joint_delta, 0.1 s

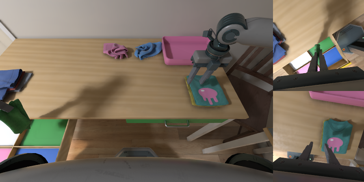R joints 96 58 -100 126 90 -85 68, 482 -286 898, 0 0 -100, 0 -100 0, 50. L joints 78 101 -76 133 93 -90 6, 326 516 927, 0 0 -100, -43 -90 0, 8. Torso joints 651. Base. Head 0 57. Camera 123 1 1363, 54 0 -84, 0 -100 0

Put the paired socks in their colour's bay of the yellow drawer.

L487537480476487528440499 B500500500
